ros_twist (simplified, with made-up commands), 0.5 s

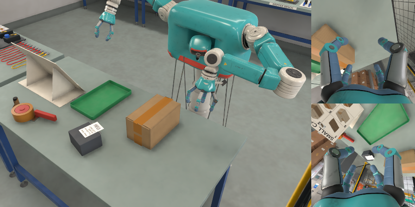R 413 -397 371, 49 -1 -87, -6 100 -5, 58, tips 0 -36 123, 36 0 123, 0 36 123, -36 0 123. L 403 238 253, 26 -1 -96, -29 95 -9, 90, tips 0 52 124, 52 0 124, 0 -52 123, -51 0 123. Base. Camera 1216 720 969, -59 -53 -61, -68 73 1

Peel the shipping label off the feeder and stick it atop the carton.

right_twist: {linear: {x: 0.007, y: 0.017, z: -0.057}, angular: {x: -0.06, y: -0.20, z: 0.80}}
right_gripper: {position: 0.058}
right_thumb: {thumb_x: 0.000, thumb_y: 0.000, thumb_z: 0.000}
right_index: {index_x: 0.000, index_y: 0.000, index_z: 0.000}
right_middle: {middle_x: 0.000, middle_y: 0.000, middle_z: 0.000}
right_ring: {ring_x: 0.000, ring_y: 0.000, ring_z: 0.000}
left_twist: {linear: {x: 0.000, y: 0.000, z: 0.000}, angular: {x: 0.00, y: 0.00, z: 0.00}}
left_gripper: {position: 0.090}
left_thumb: {thumb_x: 0.000, thumb_y: 0.000, thumb_z: 0.000}
left_index: {index_x: 0.000, index_y: 0.000, index_z: 0.000}
left_middle: {middle_x: 0.000, middle_y: 0.000, middle_z: 0.000}
left_ring: {ring_x: 0.000, ring_y: 0.000, ring_z: 0.000}
cmd_vel: {linear: {x: 0.000, y: 0.000}, angular: {z: 0.000}}
